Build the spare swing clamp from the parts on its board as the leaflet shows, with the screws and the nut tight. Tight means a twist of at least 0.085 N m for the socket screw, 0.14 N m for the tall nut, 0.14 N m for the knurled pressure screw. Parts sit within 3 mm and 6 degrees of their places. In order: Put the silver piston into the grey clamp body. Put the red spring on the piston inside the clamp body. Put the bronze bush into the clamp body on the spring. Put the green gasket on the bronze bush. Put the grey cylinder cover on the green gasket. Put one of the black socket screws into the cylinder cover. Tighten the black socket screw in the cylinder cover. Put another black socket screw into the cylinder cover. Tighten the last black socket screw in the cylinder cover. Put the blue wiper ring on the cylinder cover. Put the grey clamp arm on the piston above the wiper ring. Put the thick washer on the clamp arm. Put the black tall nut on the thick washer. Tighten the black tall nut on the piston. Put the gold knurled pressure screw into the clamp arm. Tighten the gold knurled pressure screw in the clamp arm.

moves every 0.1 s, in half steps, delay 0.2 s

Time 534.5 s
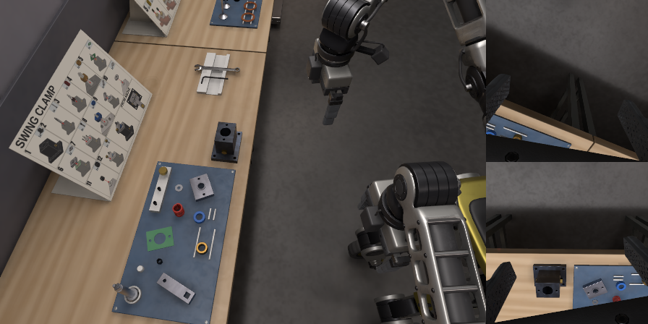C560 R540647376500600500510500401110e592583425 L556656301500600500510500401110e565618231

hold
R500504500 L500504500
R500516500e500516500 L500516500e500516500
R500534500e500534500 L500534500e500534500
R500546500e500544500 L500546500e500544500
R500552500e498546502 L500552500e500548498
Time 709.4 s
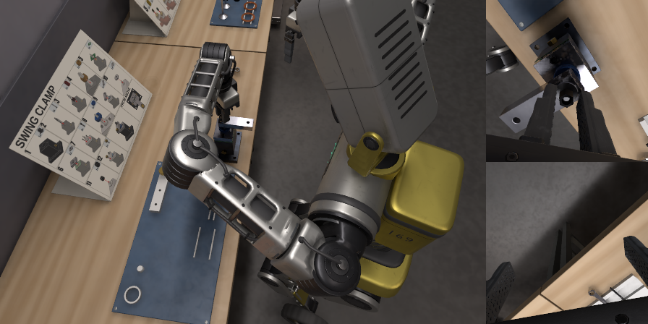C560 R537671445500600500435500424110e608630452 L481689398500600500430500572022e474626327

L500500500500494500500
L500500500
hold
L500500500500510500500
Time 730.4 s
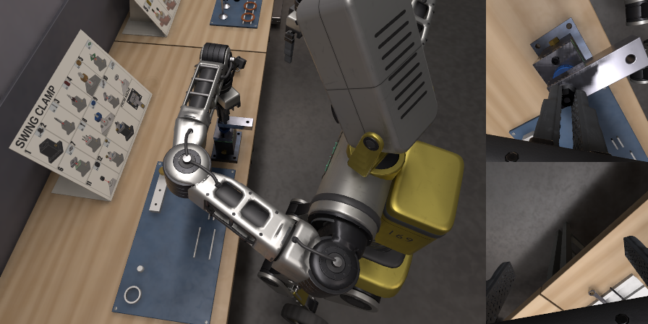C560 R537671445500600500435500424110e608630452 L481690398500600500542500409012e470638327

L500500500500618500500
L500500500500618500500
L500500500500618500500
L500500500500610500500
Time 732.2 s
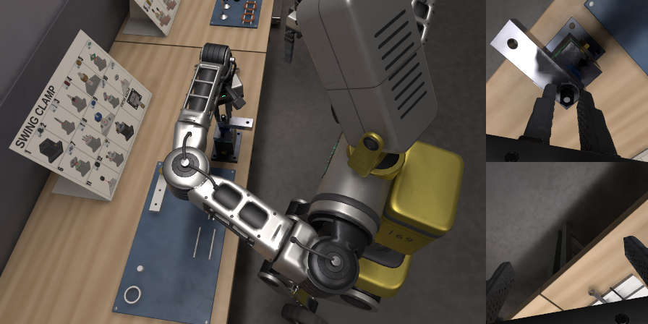C560 R537671445500600500435500424110e608630452 L481690398500600500408500462023e470640327

hold
hold
L500500500
hold
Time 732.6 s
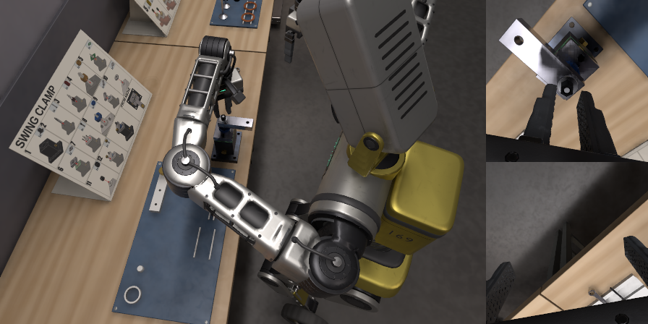C560 R537671445500600500435500424110e608630452 L481685398500600500408500462023e471638327

L485500490500482500500
L457500476500448500500
L437504463500420500504
L431512460500408500500
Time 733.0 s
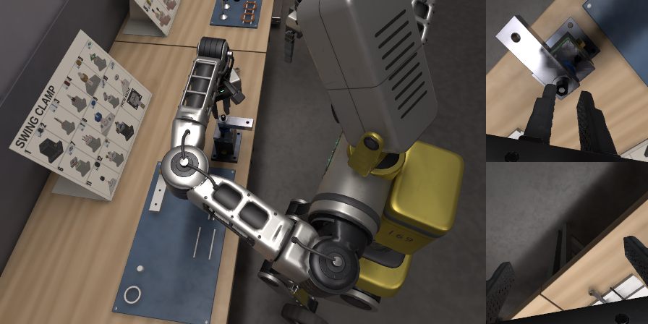C560 R537671445500600500435500424110e608630452 L477685396500600500416500445023e469638324

L433524460500406500500
L433534460500404500500
L435540460500404500505e481512463
L435542462500404500500e485512465
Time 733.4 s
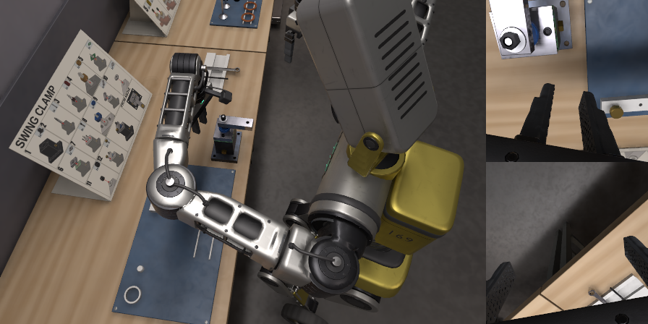C560 R537671445500600500435500424110e608630452 L462690387500600500473500404027e463640315

L435542462500404500500
L435540460500404500500
L435540460500404500505
L435540462500406500500
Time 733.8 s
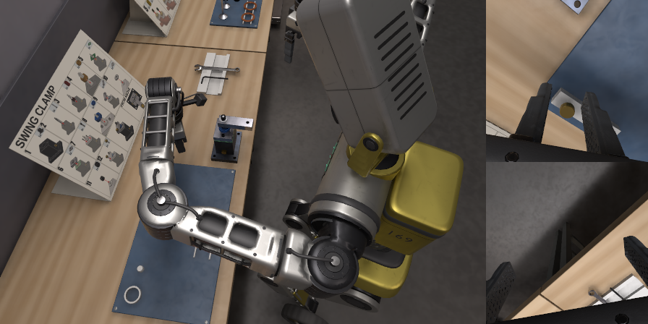C560 R537671445500600500435500424110e608630452 L447699378500600500545500411032e460643307

L446544468500410500500
L464548481500420502500
L483540490500444502500
L494518497500476500500
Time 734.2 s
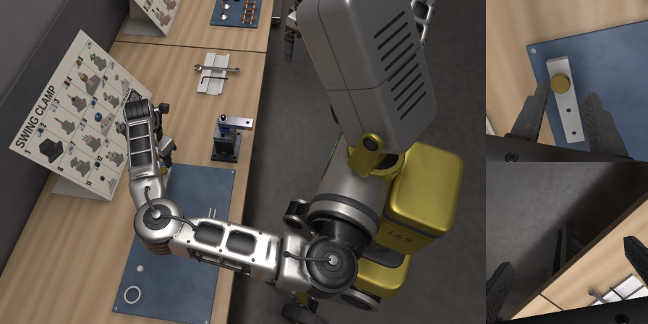C560 R537671445500600500435500424110e608630452 L436709371500600500591500459037e459648303

L498502500500494500500
hold
hold
L500518502
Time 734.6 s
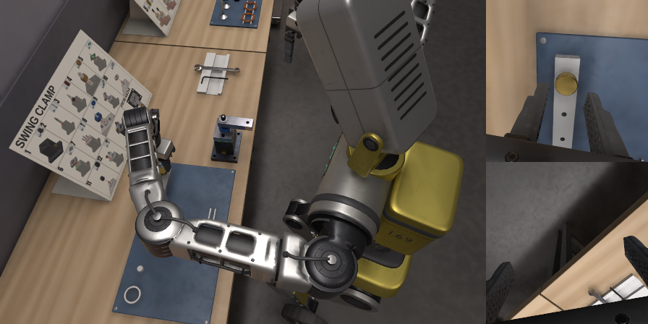C560 R537671445500600500435500424110e608630452 L435711371500600500595500470037e459649303

L499536504
L500536502
L500526500
L498514500
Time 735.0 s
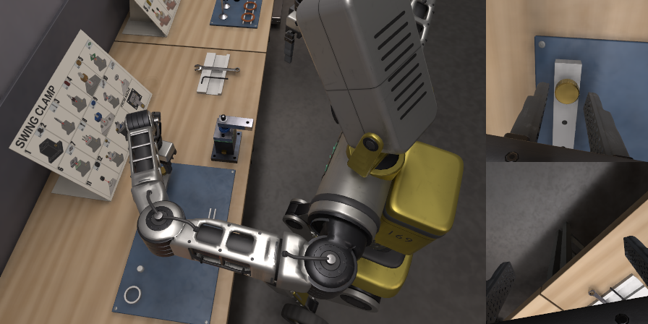C560 R537671445500600500435500424110e608630452 L435717371500600500595500469037e459652304

hold
hold
L502500500500500500463
hold
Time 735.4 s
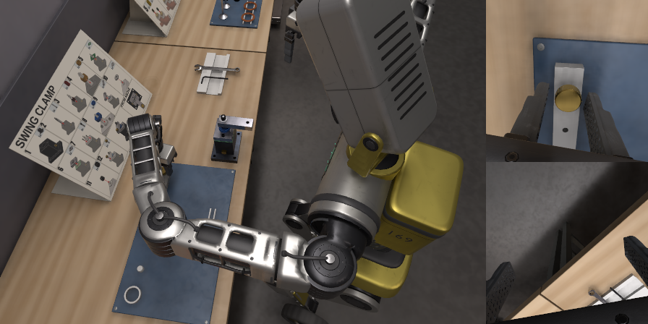C560 R537671445500600500435500424110e608630452 L435719371500600500595500469037e459653305

hold
hold
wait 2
L502468500500496500500
L510436503500488500500
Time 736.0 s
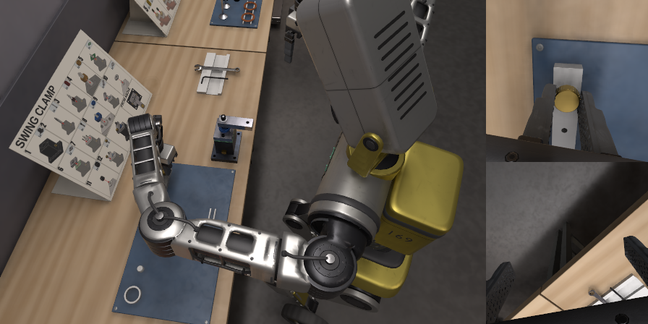C560 R537671445500600500435500424110e608630452 L435719372500600500595500469024e459653305

L533418513502462500500
L558418520500432500500
L567420524498418500500
L571422526500414498500
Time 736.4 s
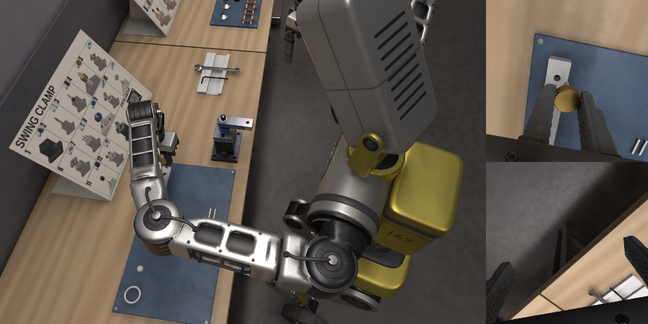C560 R537671445500600500435500424110e608630452 L442703374500600500600500498024e459645304

L573422527500414498500
L573424527500414500500e515448524
L571424526500412500500e518446527
L573424527500412498500e524446532
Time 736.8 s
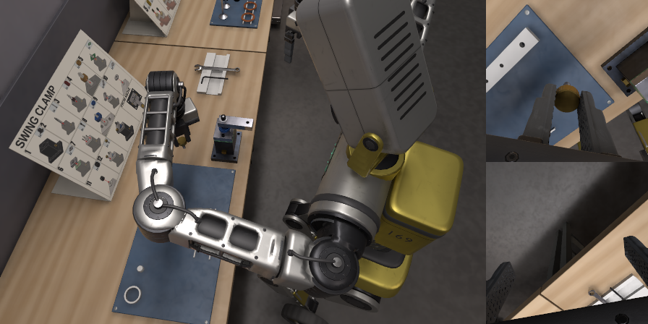C560 R537671445500600500435500424110e608630452 L458685380499600500580500559024e461635308

L575430527500412498500e527450534
L579438529500410500500
L588460533500410500500
L594486536500412498500
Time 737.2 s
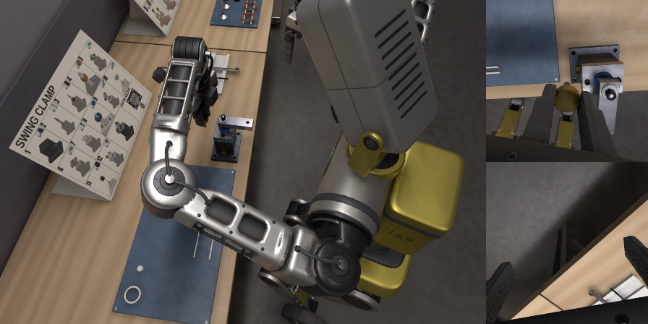C560 R537671445500600500435500424110e608630452 L474670386499600500525500597024e467623315

L590518533500412498500
L581542530500414498500
L556550520500428498500
L531548512500446500500
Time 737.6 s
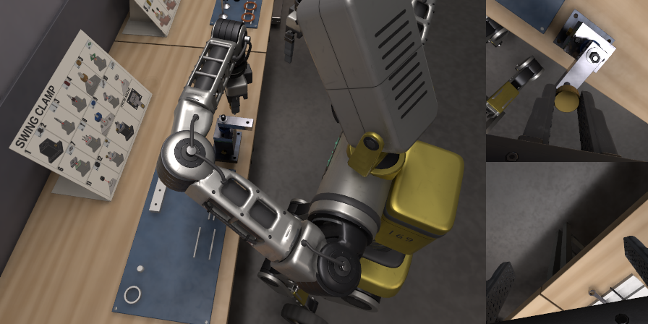C560 R537671445500600500435500424110e608630452 L494673393500600500460500592024e474619324

L513530506500470500500
hold
hold
hold
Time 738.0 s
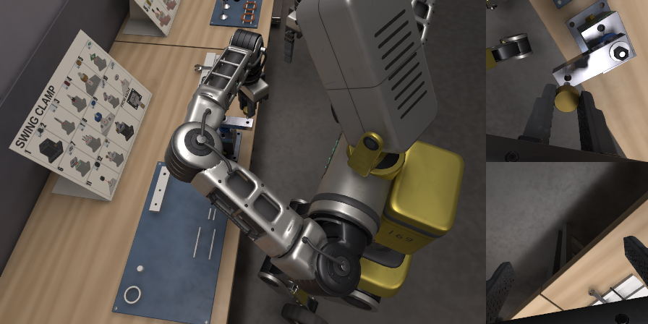C560 R537671445500600500435500424110e608630452 L498679395500600500438500579024e476621327

hold
L500514500500482500500
L500528500500466500500
L500528502500474500500
L498518502500490500500
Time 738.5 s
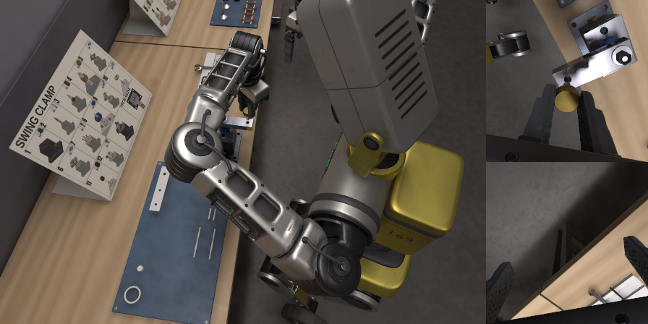C560 R537671445500600500435500424110e608630452 L498682395500600500429500570024e476621327

L500510500
hold
hold
hold
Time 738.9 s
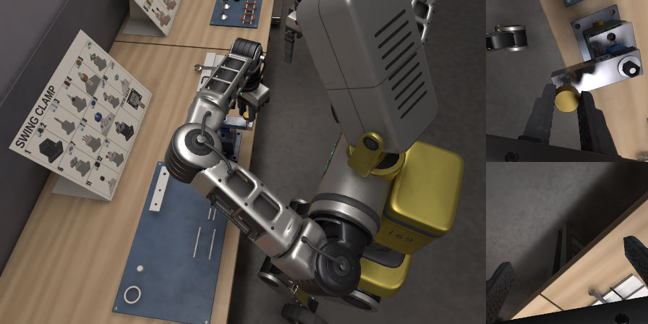C560 R537671445500600500435500424110e608630452 L498685395500600500426500567024e475622327

L500510500
L500522500
L500524500
L500518500
L500510500
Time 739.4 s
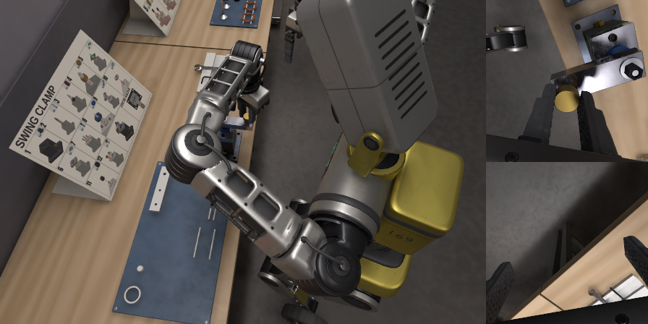C560 R537671445500600500435500424110e608630452 L498688395500600500426500567024e475624328

hold
hold
L500502500500550500500
L500502500500600500500
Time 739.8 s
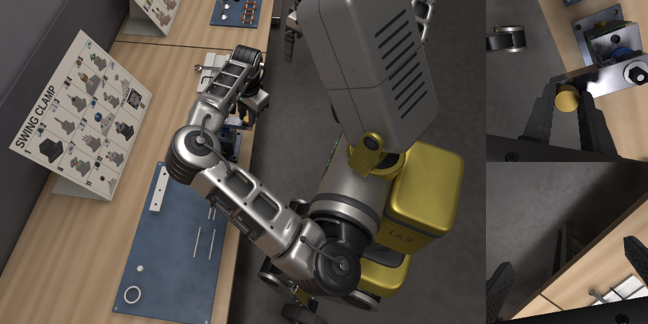C560 R537671445500600500435500424110e608630452 L498690395500600500426500567024e475624328

L500502500500616500500
L500502500500616500500
L500502502500618500500
L500502502500618500500
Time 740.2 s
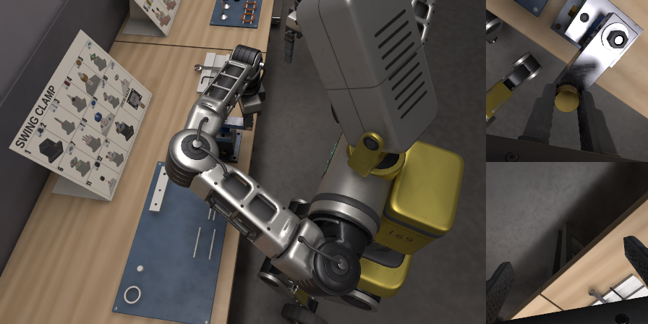C560 R537671445500600500435500424110e608630452 L498690395500600500498500600024e473628328

L500502502502618500500
L500502502502618500500
L500502502500618500500
L500502502500616500500
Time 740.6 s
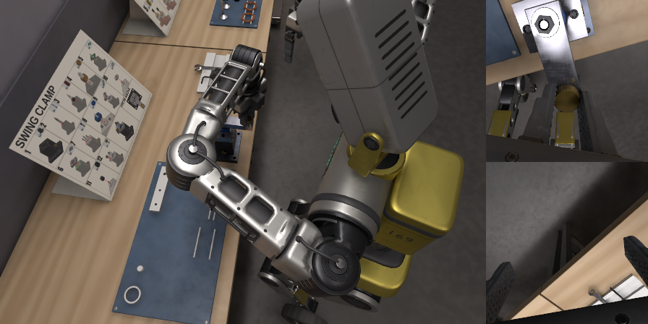C560 R537671445500600500435500424110e608630452 L498690396500600500577500564024e473632328

L500502502502616500500
L500502502500618500500
L500502502500618500500
L500502502500618500500
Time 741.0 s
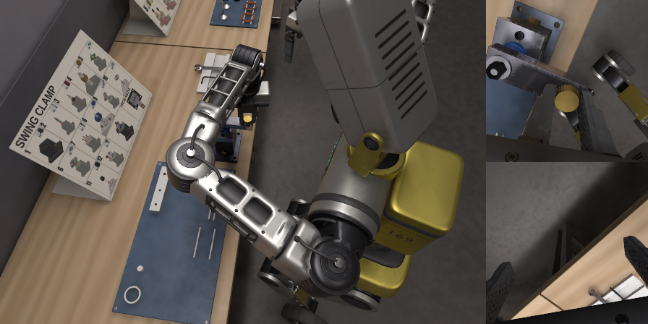C560 R537671445500600500435500424110e608630452 L498690396500600500598500480024e472635329

L500502500500618500500
L500502502500616500500
L500502502500616500500
L500502502502618500500
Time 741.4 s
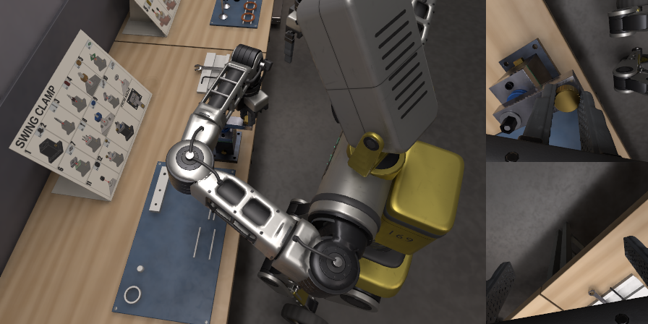C560 R537671445500600500435500424110e608630452 L499690396500600500546500411024e472637329

L498502500502618500500
L500502500500618500500
L500502502500618500500
L500502502502618500500
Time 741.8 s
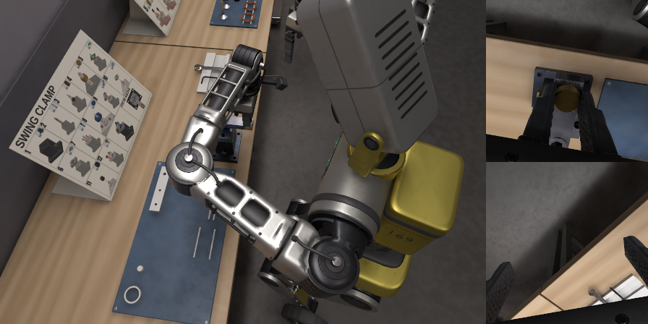C560 R537671445500600500435500424110e608630452 L499690396500600500459500409024e472639329

L500502502502616500500
L500502500500612500500
L500502500500590500500
L500502500500562500500
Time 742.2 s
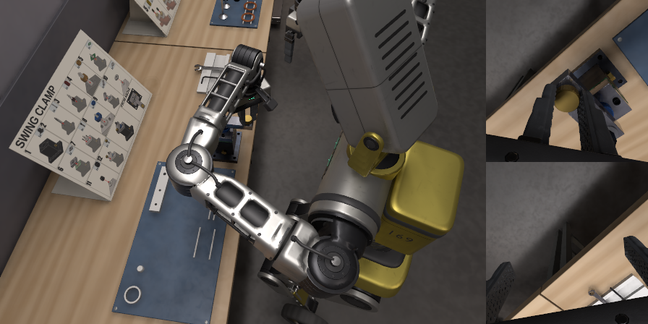C560 R537671445500600500435500424110e608630452 L499690396500600500403500474024e472641329

L500502502500532500500
hold
hold
L500502500500500500513
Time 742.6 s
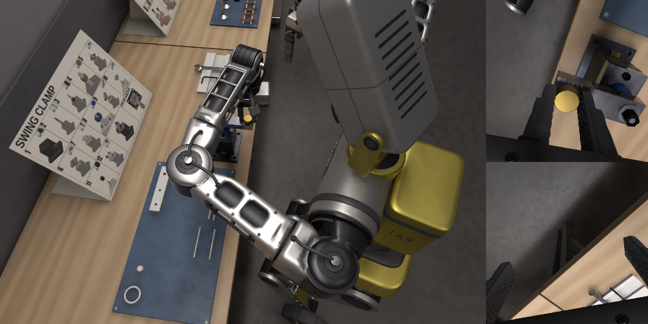C560 R537671445500600500435500424110e608630452 L498690396500600500400500503024e472641330

hold
hold
hold
L500500500502490500500
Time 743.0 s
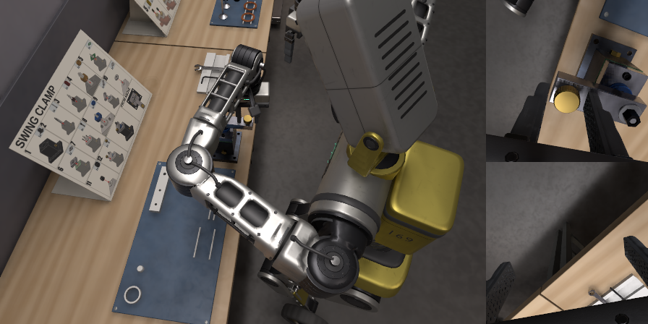C560 R537671445500600500435500424110e608630452 L498690396500600499400500503037e472641330

L500500500502450500500
L500498500500406500500
L500498502500386498500
L500500502500384498500
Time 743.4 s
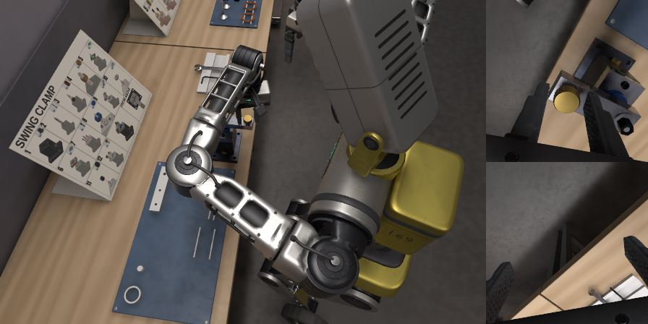C560 R537671445500600500435500424110e608630452 L498690396500600500406500466037e471641329

L500500500500382500500
L500500500500382500500
L500500500500384500500
L500500500500382500500
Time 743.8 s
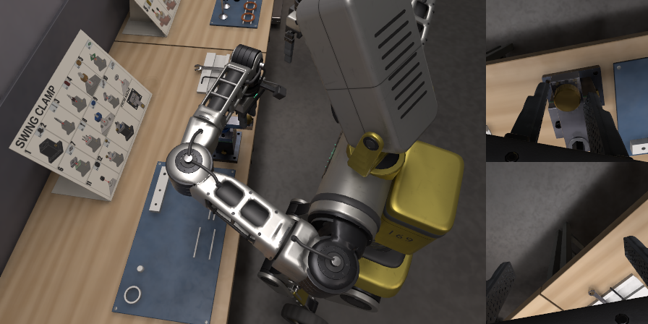C560 R537671445500600500435500424110e608630452 L499690396500600500467500405037e472639329

L500500502500382498500
L500500500500384498500
L500500500500384500500
L500500500500382500500
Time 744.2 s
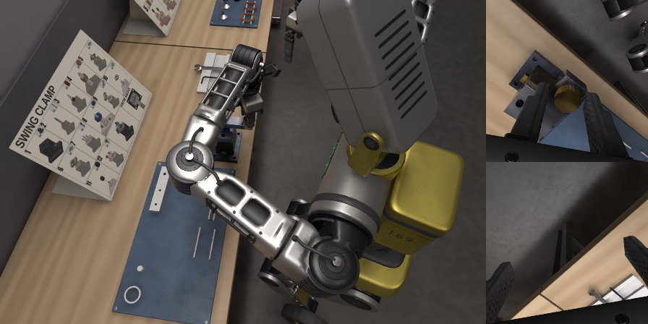C560 R537671445500600500435500424110e608630452 L498690396500600500553500415037e472638329

L500500500500382500500
L498500500500382500500
L498500500500382500500
L498500500500384500500e503480496
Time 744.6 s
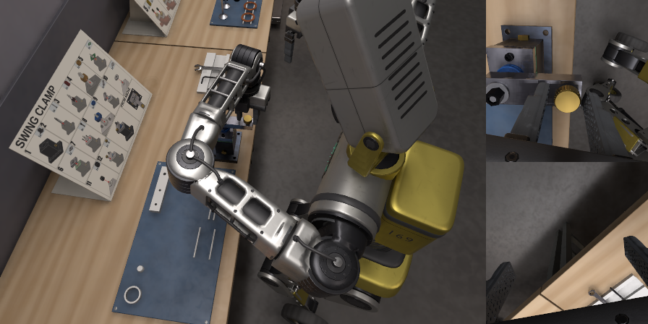C560 R537671445500600500435500424110e608630452 L498690396500600500599500489037e472636329

L500498500500384500500
L500498500500382500500
L500500500500382500500
L500500498500382500500
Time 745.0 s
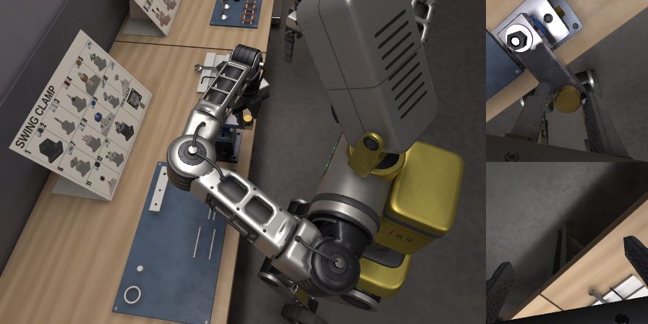C560 R537671445500600500435500424110e608630452 L498690396500600500570500571037e473632329

L502500498500384500500
L500500500500384500500
L500500500500382500500
L500498500500388498500
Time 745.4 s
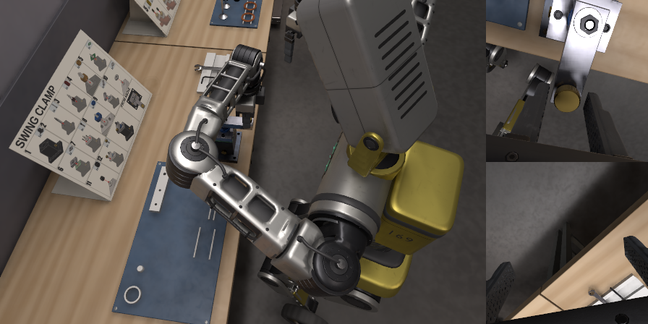C560 R537671445500600500435500424110e608630452 L498690396500600500489500599037e474628329

L502500498500414498500
L500500500500442500500
L500500500500468500500
L500500500500488500464
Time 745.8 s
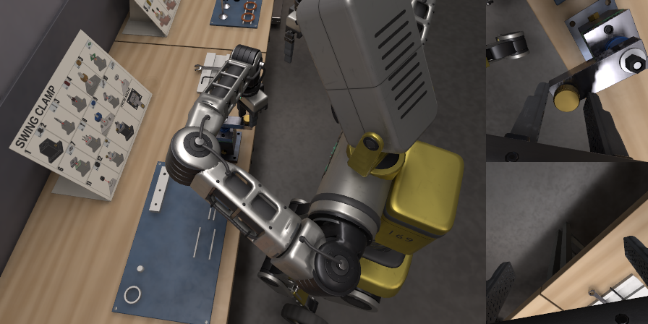C560 R537671445500600500435500424110e608630452 L498690396500600500430500571037e475625328

L500500500500496500500
hold
hold
L500500500500510500500
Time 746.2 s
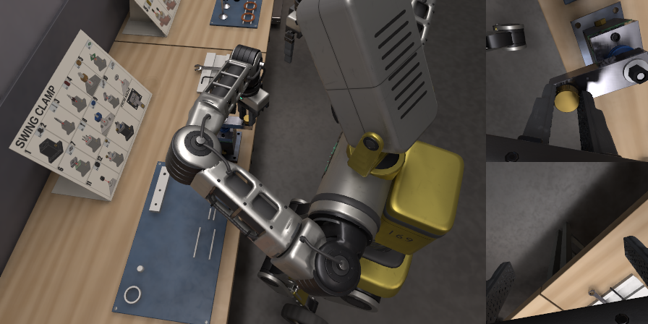C560 R537671445500600500435500424110e608630452 L498690396500600500425500566023e475625328

L500500500500550500500
L500500500500594500500
L500500500500614500500
L500500500500616500500
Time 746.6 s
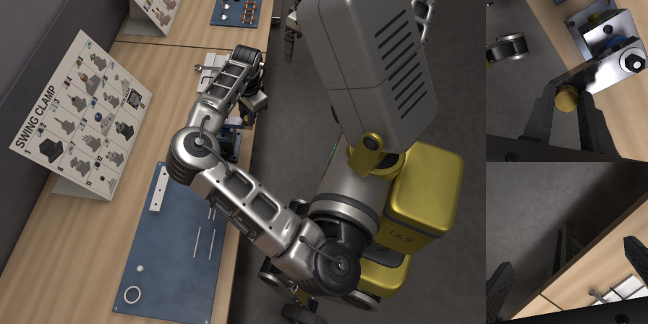C560 R537671445500600500435500424110e608630452 L498690396500600500455500589023e474627328

L500500500500616500500
L500500500500618500500
L500500502502618500500
L500500502502618500500
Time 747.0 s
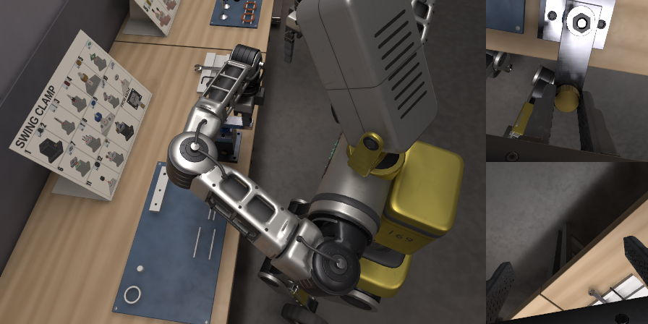C560 R537671445500600500435500424110e608630452 L498690396500600500541500591023e473631329

L500500502502618500500
L500500502502618500500
L500500500502616500500
L500500500500616500500
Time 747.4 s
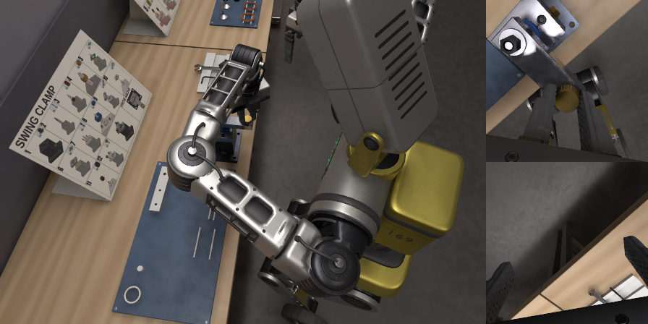C560 R537671445500600500435500424110e608630452 L498690396500600500597500524023e472634329

L500500500500618500500
L500500500500618500500
L500500500500618500500
L500500502500618500500
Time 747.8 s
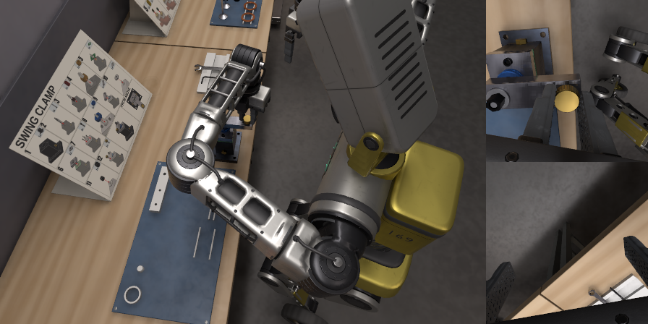C560 R537671445500600500435500424110e608630452 L498690396500600500580500439023e472637329

L500500500500618500500
L500500500502616500500
L500500500502616500500
L500500500500618500500
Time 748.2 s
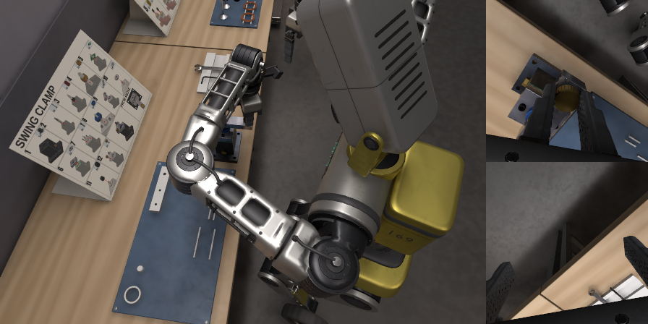C560 R537671445500600500435500424110e608630452 L499690396500600500502500400023e472639329

L500500500500618500500
L500500500502618500500
L498500500502618500500
L500500500500612500500
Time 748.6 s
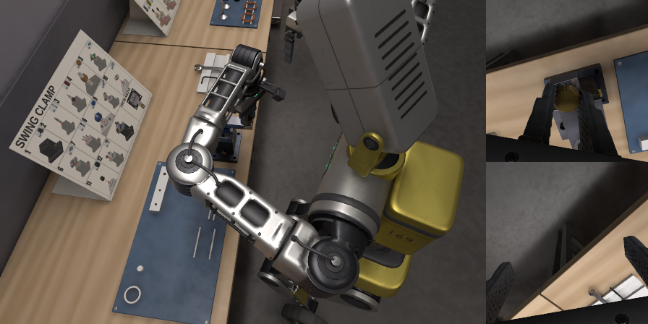C560 R537671445500600500435500424110e608630452 L499690396500600500423500436023e472640329

L500500500500590500500
L500500500500562500500
L500500500500532500500
hold
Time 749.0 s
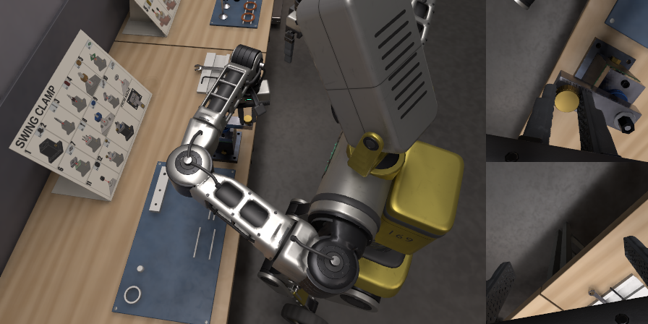C560 R537671445500600500435500424110e608630452 L498690396500600500400500498023e471641329

hold
L500500500500500500513
hold
hold
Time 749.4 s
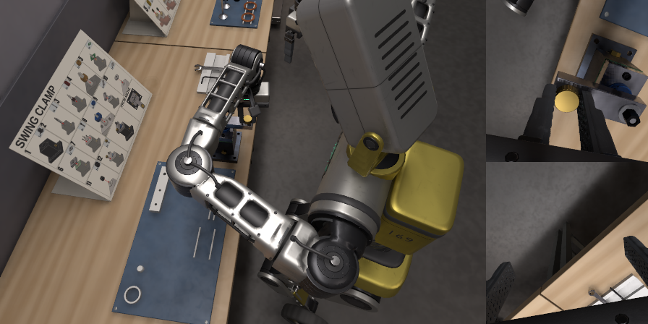C560 R537671445500600500435500424110e608630452 L498690396500600500400500503035e471641329

hold
L500500500500492500500
L500500500500450500500
L500500500500406500500
L500500500500386500500
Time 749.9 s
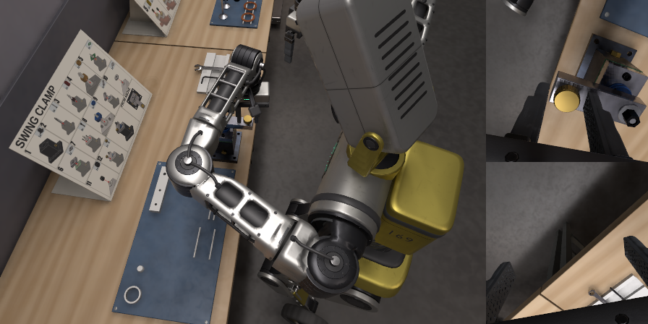C560 R537671445500600500435500424110e608630452 L498690396500600500400500495036e472641329

L500500502500382500500
L500500502500382500500
L502500500500384500500
L500500500500384500500
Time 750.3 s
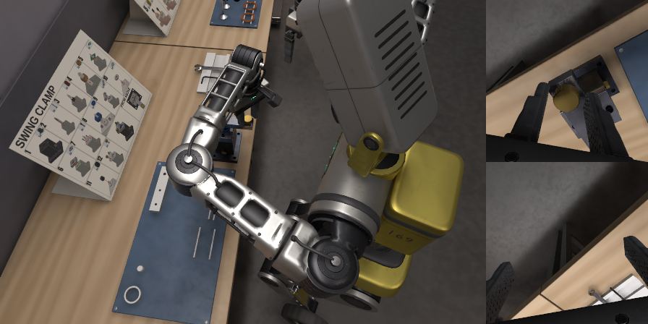C560 R537671445500600500435500424110e608630452 L498690396500600500438500421036e472640330

L500500500500382500500
L500500500502382500500
L500500500502384500500
L500500500500384498500
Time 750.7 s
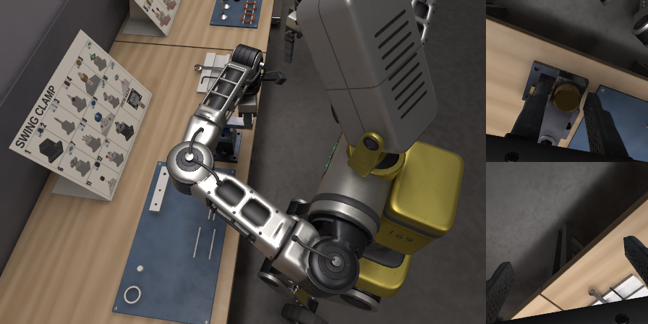C560 R537671445500600500435500424110e608630452 L498690396500600500523500403036e472638329

L498500500500382498500
L498500500500382500500
L500500500500382500500
L500500500500382500500
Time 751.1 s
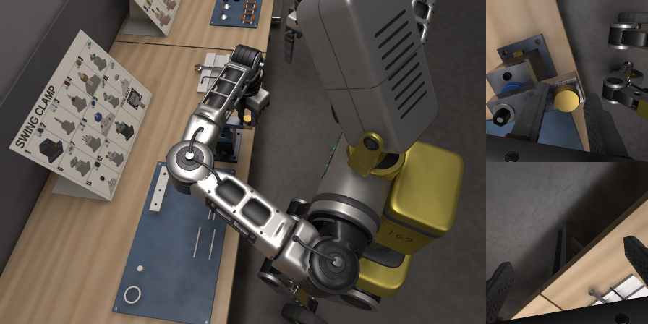C560 R537671445500600500435500424110e608630452 L498690396500600500590500457036e472637329

L500500500500384500500
L500500500500384500500
L500500500500382500500e504480499
L500500500500382500500
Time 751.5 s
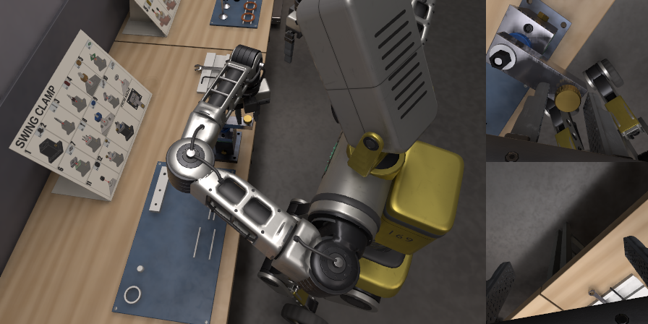C560 R537671445500600500435500424110e608630452 L498690396500600500590500543036e472634329

L500498500500384500500
L500500498500384498500
L500500500500382498500
L500500500500382500500
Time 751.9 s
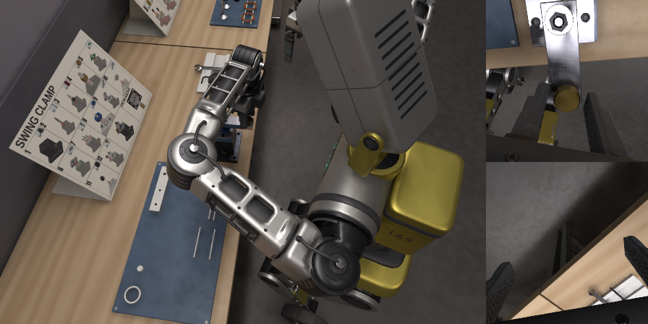C560 R537671445500600500435500424110e608630452 L498690396500600500522500597036e473630328

L500500500500388500500
L500500498500414500500
L500500498498444500500
L500500500500468500500
